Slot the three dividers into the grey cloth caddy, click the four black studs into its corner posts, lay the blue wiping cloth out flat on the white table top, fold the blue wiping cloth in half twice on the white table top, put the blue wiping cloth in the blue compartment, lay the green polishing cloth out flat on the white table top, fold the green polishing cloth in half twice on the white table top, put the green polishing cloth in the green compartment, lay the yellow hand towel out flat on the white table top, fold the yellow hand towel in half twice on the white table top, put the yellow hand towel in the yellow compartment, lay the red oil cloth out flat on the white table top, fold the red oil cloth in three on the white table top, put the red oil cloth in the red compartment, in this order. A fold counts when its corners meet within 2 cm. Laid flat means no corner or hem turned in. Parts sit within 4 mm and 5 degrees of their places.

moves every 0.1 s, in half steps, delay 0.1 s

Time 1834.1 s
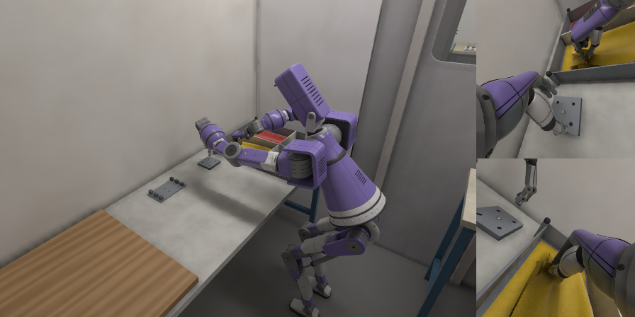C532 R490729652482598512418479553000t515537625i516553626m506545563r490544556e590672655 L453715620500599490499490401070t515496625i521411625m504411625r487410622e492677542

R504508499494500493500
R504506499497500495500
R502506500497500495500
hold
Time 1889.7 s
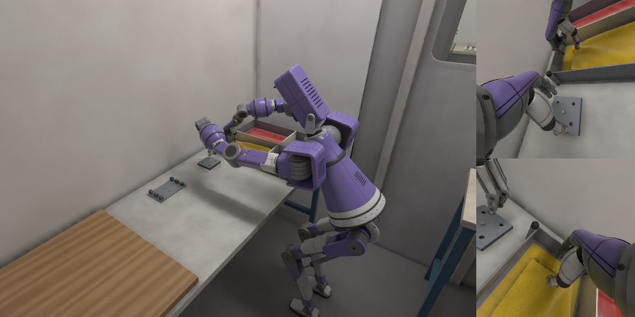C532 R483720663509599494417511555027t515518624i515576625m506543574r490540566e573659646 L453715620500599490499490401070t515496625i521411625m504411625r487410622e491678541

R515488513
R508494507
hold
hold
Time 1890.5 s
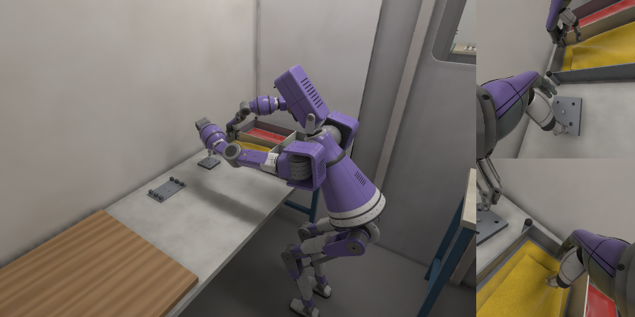C532 R486718666509599494416511554029t515516624i515577625m506543574r490540566e577658648 L453715620500599490499490401070t515496625i521411625m504411625r487410622e491678541

R481516471497498497500t500498500i500502500
R480516467497496497500t500494500i500505500
R482516465499496496500t500498500i500502500
R484518467499498496500t500494500i500506500e478502484
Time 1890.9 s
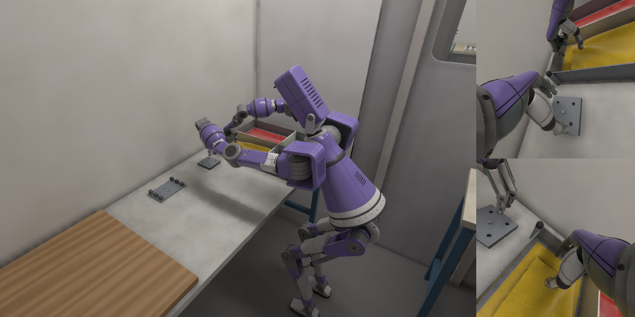C532 R482721659511599493416514552036t515512624i515582625m506543574r490540566e572660645 L453715620500599490499490401070t515496625i521411625m504411625r487410622e491678541

R486522472497498495500t500498500i500502500
R488524484494500493500t500496500i500504500
R494526493494500493500i500502500
R498526498494502493500
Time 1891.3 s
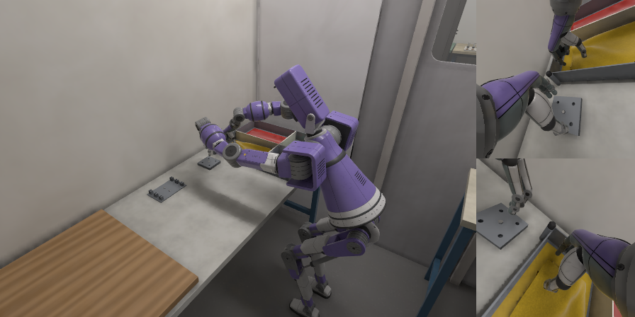C532 R479726654516598490416519551042t515508624i515586625m506543574r490540566e567662642 L453715620500599490499490401070t515496625i521411625m504411625r487410622e491678542

R498526498496502491500t500498500i500501500
R495526497496502491500
R495524497494500491500t500503500i500498500
R502518498493500489500
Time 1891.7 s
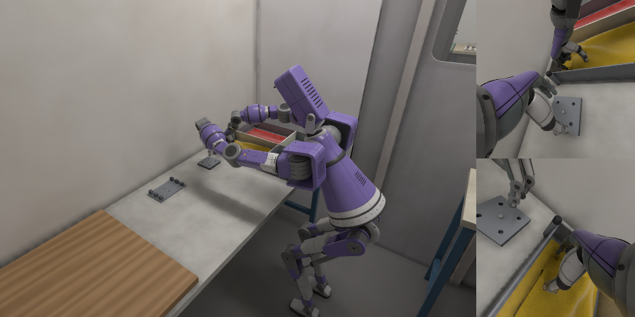C532 R479731653522597486418526551044t515506624i515587626m506543574r490540566e563666638 L453715620500599490499490401070t515496625i521411625m504411625r487410622e491678542

R505510497493500489500t500508500i500493500m500500498r500500499
R507502496494500491500t500504500i500496500m500501500r500500501
R507500494496498493500t500506500i500494500m500500501
R506494499502498500500t500510500i500491500m500500501r500500501
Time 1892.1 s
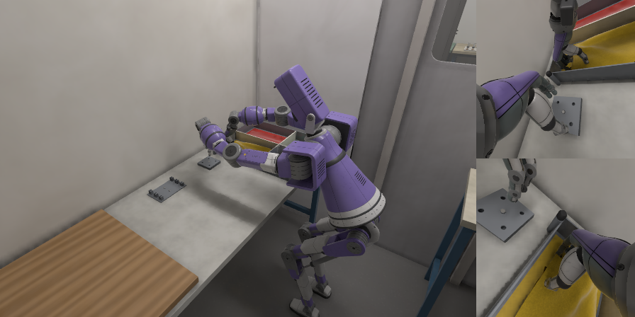C532 R480733653529594481420535549035t515512624i515582626m506544574r490540566e558669634 L453715620500599490499490401070t515496625i521411625m504411625r487410622e491678542

R502490502506500509500t500501500i500497500
R499488504509502514500t500506499i500492499m500500498r500500498
R497490503510504518500t500501500i500496500m500500499r500500499e531476528
R496492501510504516500t500507500i500495500m500500501
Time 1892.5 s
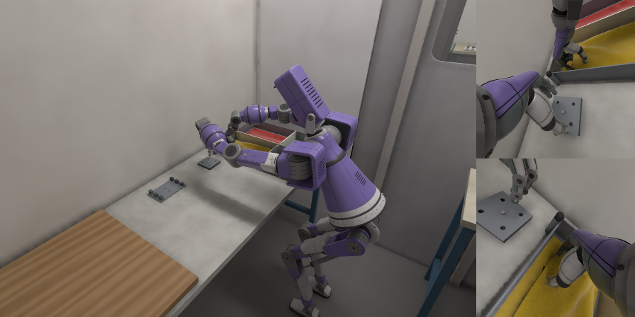C532 R480731653523596486418527551025t515519624i515574625m506544573r490540566e562667638 L454715620500599490499490401070t515496625i521411625m504411625r487410622e491678542

R498496500507504511500t500508500i500496500m500500501r500500501
Rt500504500i500495500
R500500500500500502500t500503500i500495500
Rt500499500i500499500
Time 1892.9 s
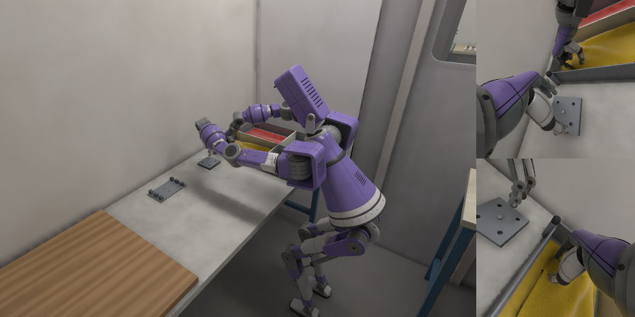C532 R480731653516598490418519554016t515525624i515569625m506543574r490540566e566664641 L453715620500599490499490401070t515496625i521411625m504411625r487410622e491677542

Rt500506499i500495499m500500499r500500499
Rt500503500i500497500m500501500r499500500
R500500500500500502500t500503500m500500501r499500500
R500502500i500499500m500500501r500501500
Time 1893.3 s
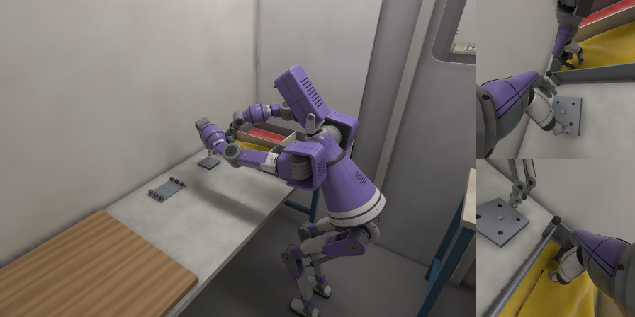C532 R480730653515598490417518553011t515529624i516565625m506544574r490540566e566664641 L453715620500599490499490401070t515496625i521411625m504411625r487410622e491677542

R500502500503500503500t500506499i500493498m500500498r501501498
R500502500t500503500i500496500m500500499r501500500
R500500500503500503500t500503501m500500501
Rt500501501i500499501m500500501
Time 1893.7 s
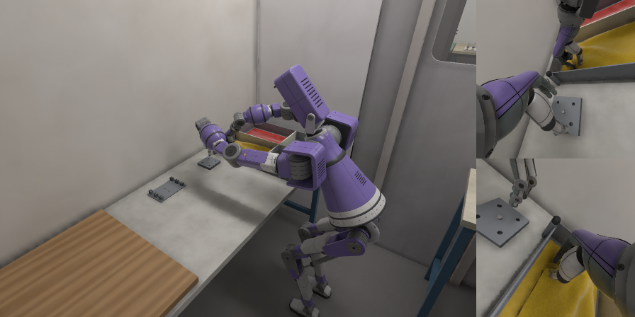C532 R480731653513599492417516554005t515532624i516560625m506544573r490540565e567663642 L453715620500599490499490401070t515496625i521411625m504411625r487410622e491677542

R500502500501500504500t499503500i500498500
Rt500503499i501496499
R500502500503500503500t500508498i501492498m500500498r500500498
R500500500t500504500i500496500m500500501r499500500
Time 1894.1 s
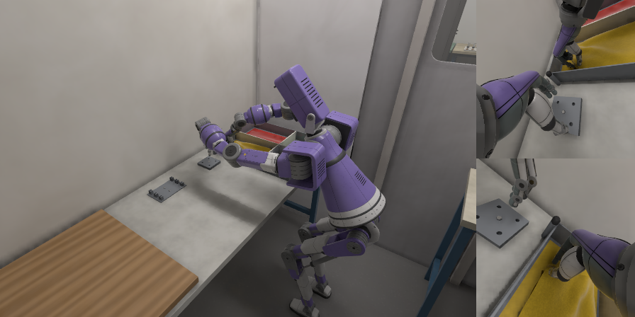C532 R479731653511599493417513554001t515535624i516558625m506544574r490540566e568663643 L453715620500599490499490401070t515496625i521411625m504411625r487410622e491677542

R500500500503500503500m500500501
Rt500502501i500498501r500500501
Rt500504500i500496500
Rt500505500i501495500
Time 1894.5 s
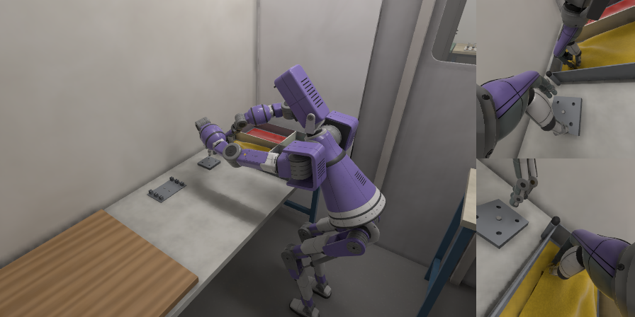C532 R479731653509599494417511554000t515538625i516555626m506544574r490540566e569663643 L453715620500599490499490401070t515496625i521411625m504411625r487410622e491677542

Rt500506500i501494499
R500502500t500507499i501493498
Rt500508499
Rt500507498i501493498
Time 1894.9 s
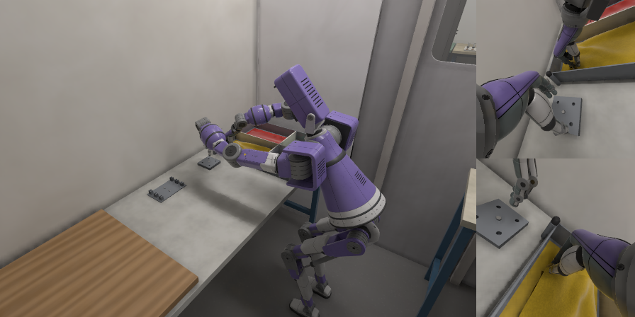C532 R479731653509599494417511554000t515539626i516554626m506544575r490540566e569663643 L453715620500599490499490401070t515496625i521411625m504411625r487410622e491677542

Rt501512496i502487496m500500497r500500498
Rt502517493i503482493r500500497
Rt502518493m500500497
Rm500500497r500500497
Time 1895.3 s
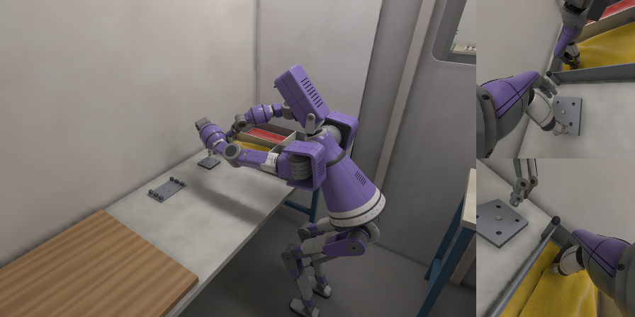C532 R479732653509599494417511554000t515541625i517551626m506544572r490540563e569663643 L453715620500599490499490401070t515496625i521411625m504411625r487410622e491677542

Rm500500497r500500497
R500496500m500500497
R502492502m500500497r500500497
R502488502m500500497
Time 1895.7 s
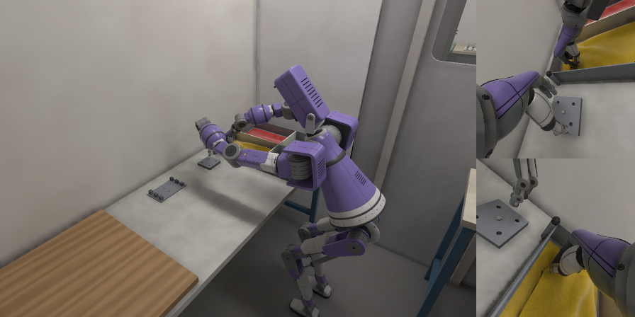C532 R479731653509599494417511554000t515541625i517551626m506544568r490540560e569663643 L453715620500599490499490401070t515496625i521411625m504411625r487410622e491677542

R505486503m500500497r500501497
R505484503m500500497
R505482503m500500497
R505482503m500501498r500501499
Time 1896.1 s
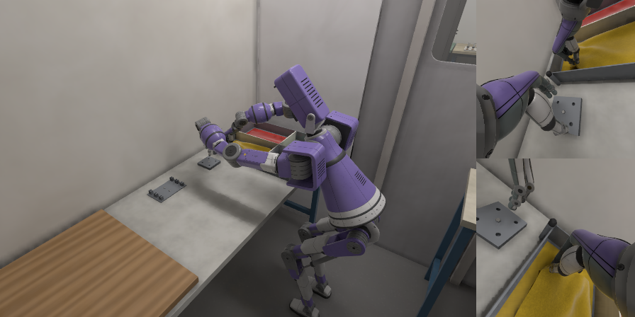C532 R480728654509599494417511554000t515541625i517551626m506544565r490541557e570661644 L453715620500599490499490401070t515496625i521411625m504411625r487410622e491677542

R505482503
R505484505r500501499
R505486505r499501499
R508490507
